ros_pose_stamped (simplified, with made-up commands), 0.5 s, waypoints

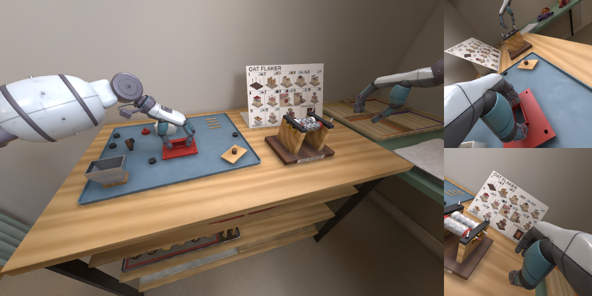R 704 -590 166, 11 5 -99, 99 11 11, 45, tips 22 25 153, 29 90 155, 6 91 154. L 768 115 39, 1 -2 -100, -19 98 -2, 53, tips 22 -21 153, 30 -94 154, 6 -94 154. Camera 263 -9 401, 78 -8 -62, -11 -99 0
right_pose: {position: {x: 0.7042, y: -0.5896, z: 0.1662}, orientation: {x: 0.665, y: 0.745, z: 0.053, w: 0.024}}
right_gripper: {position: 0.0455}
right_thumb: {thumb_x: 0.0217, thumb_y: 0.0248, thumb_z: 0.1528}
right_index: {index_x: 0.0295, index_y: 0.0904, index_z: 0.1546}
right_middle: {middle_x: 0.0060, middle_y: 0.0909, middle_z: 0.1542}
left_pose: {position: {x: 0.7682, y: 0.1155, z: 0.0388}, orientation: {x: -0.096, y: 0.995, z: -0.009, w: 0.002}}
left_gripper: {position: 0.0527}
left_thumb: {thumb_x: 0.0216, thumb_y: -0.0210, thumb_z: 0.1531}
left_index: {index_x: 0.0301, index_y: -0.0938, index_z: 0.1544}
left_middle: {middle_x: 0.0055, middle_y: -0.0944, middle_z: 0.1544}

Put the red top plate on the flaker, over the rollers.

right_pose: {position: {x: 0.7038, y: -0.5899, z: 0.1663}, orientation: {x: 0.665, y: 0.745, z: 0.053, w: 0.024}}
right_gripper: {position: 0.0454}
right_thumb: {thumb_x: 0.0219, thumb_y: 0.0240, thumb_z: 0.1529}
left_pose: {position: {x: 0.7669, y: 0.1145, z: 0.0605}, orientation: {x: -0.097, y: 0.995, z: -0.009, w: 0.002}}
left_gripper: {position: 0.0381}
left_thumb: {thumb_x: 0.0225, thumb_y: -0.0397, thumb_z: 0.1501}
left_index: {index_x: 0.0299, index_y: -0.0814, index_z: 0.1524}
left_middle: {middle_x: 0.0057, middle_y: -0.0869, middle_z: 0.1526}
